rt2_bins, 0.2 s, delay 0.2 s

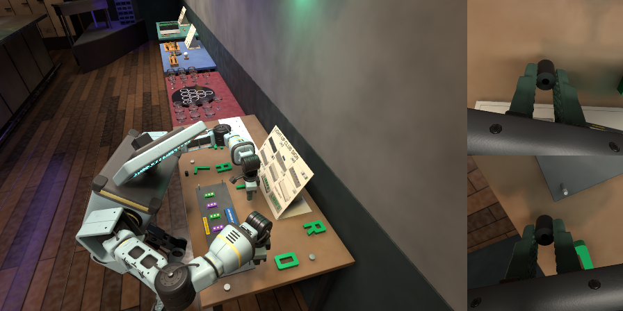R 571 -222 104, 1 -1 -100, -16 99 -1, 18. L 533 115 86, 0 0 -100, -18 98 0, 18. Base. Camera 544 -743 1018, -8 78 -62, 100 8 -2

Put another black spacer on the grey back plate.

0 102 124 134 129 129 138 254 102 152 136 129 128 134 254 128 128 128
